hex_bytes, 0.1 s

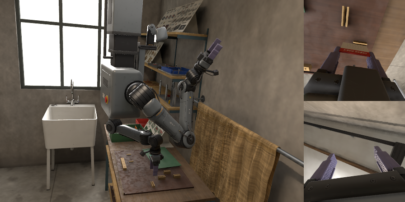R 325 -11 1154, 41 -85 -32, 18 -27 95, 94. L 74 807 1318, 1 100 -1, 24 -1 -97, 69. Base. Camera 914, 2 25 97, 100 -8 0

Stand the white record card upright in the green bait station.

8008008008008008000008936F67E87D284C8425E9800800800
